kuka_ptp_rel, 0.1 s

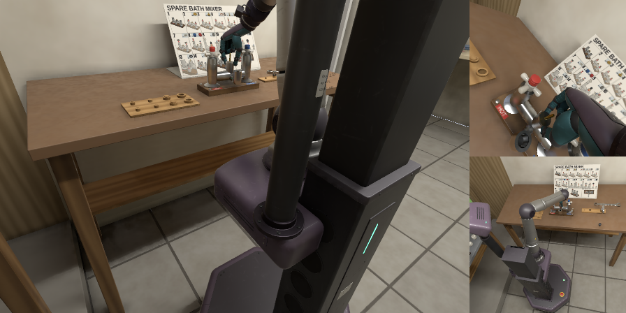R joints 9 17 -22 93 44 53 -71, 546 -138 942, 0 0 -100, 93 36 0, 12, tips 10 27 124, 16 65 125, 7 45 63, -10 43 56, -22 42 51. Torso joints 512. Base. Camera -275 412 1151, 69 -50 -53, -56 -83 5

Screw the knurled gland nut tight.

GRIP(0.0)
SET_thumb({thumb_x -6.8, thumb_y -18.6, thumb_z 11.2})
SET_index({index_x -3.9, index_y 18.2, index_z 12.1})
